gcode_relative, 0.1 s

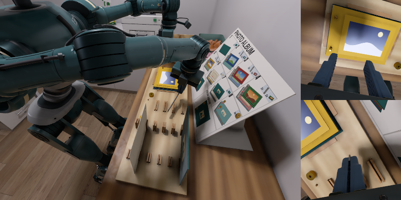R 508 78 922, -11 16 -98, 93 -32 -16, 2. L 422 269 988, 1 -10 -99, 1 -99 10, 47. Base. Camera 476 -388 1316, -15 69 -71, 98 20 -2

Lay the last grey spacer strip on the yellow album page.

T1 G91 G1 X-5.1 Y0.3 Z6.2 A2.6 B2.9 C-5.5 S0.5
T2 G91 G1 X-1.8 Y-14.6 Z1.7 A-3.7 B-0.2 C0.1 S44.1
